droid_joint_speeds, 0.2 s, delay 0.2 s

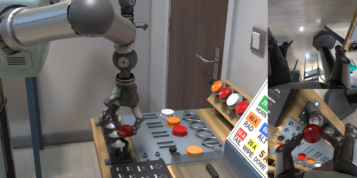R joints 116 50 -124 133 -69 3 27, 392 -238 97, 1 0 -100, -78 63 0, 47, tips 0 -34 145, 23 89 140, 0 31 147, -23 89 140. L joints 136 55 -133 121 -75 20 -121, 446 318 194, 0 0 -100, 0 -100 0, 126, tips 0 76 145, 23 -100 131, 0 -74 147, -23 -100 131. Torso joints 757. Base. Camera 305 -1280 646, 10 92 -37, 99 -11 1

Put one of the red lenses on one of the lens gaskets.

[-0.12, 0.01, -0.05, -0.01, 0.05, -0.15, -0.03, 0.75, 0.000, 0.000, 0.000, 0.000, 0.000, 0.000, 0.000, 0.000, 0.000, 0.000, 0.000, 0.000, 0.00, 0.00, 0.00, 0.01, 0.00, 0.00, 0.00, 0.00, 0.000, 0.000, 0.000, 0.000, 0.000, 0.000, 0.000, 0.000, 0.000, 0.000, 0.000, 0.000, 0.000, 0.000, 0.000, 0.00]
